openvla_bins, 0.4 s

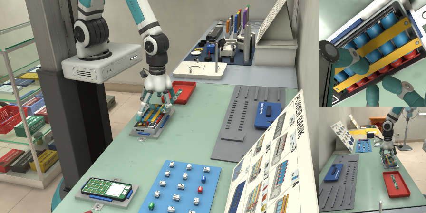R -3 14 1203, 4 90 43, 95 11 -30, 25, tips 0 -21 133, 111 -36 131, 12 17 133, -12 16 133, -113 -36 129. Base. Camera 1343, -7 -90 -44

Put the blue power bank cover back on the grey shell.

152 101 112 128 128 128 92 128 118 133 128 128 128 134 137 134 122 137 133 128 128 128 128 128 128
